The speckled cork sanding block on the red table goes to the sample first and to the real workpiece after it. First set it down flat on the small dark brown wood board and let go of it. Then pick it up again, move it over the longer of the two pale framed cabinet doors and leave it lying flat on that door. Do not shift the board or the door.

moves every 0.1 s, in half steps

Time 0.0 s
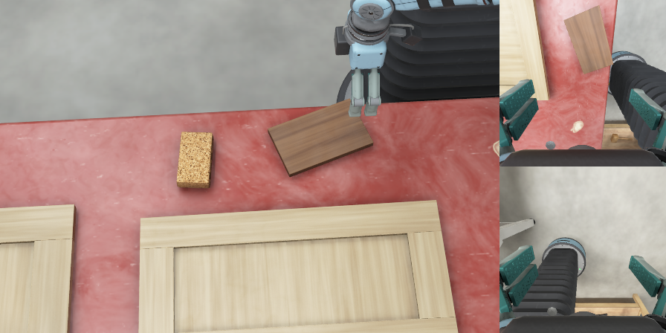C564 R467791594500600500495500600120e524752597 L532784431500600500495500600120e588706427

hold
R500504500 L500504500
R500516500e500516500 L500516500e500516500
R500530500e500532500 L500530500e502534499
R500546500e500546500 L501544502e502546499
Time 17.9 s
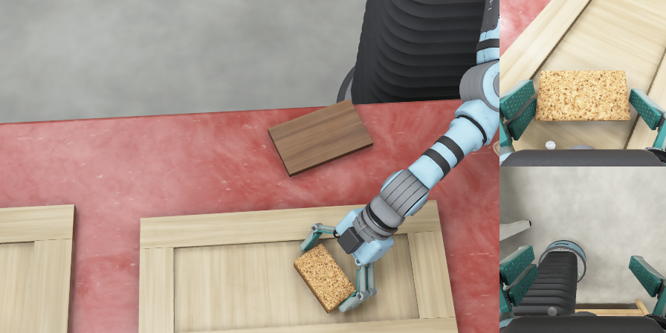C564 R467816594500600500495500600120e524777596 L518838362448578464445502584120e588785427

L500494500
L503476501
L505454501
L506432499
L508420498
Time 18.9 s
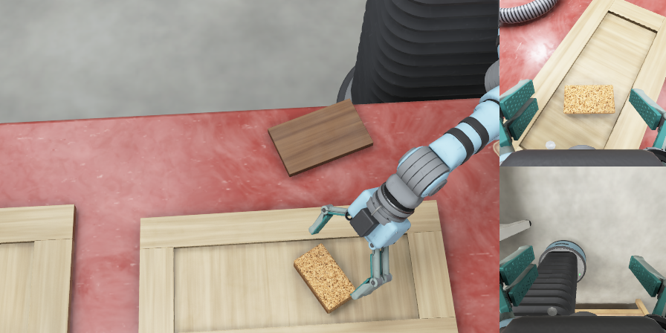C564 R467816594500600500495500600120e524777596 L522811359448578465445501584120e594769422

L500492500
hold
hold
hold
hold
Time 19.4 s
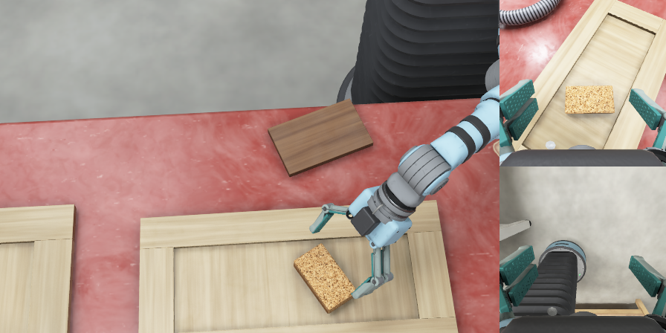C564 R467816594500600500495500600120e524777596 L521810359448578465446501584120e594769422

hold
hold
hold
hold
hold
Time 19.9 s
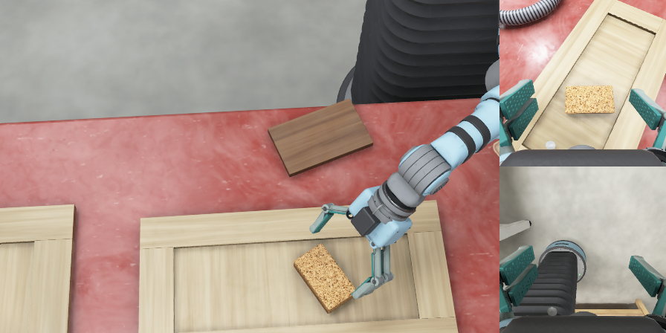C564 R467816594500600500495500600120e524777596 L521810359448578465446501584120e594769422

done
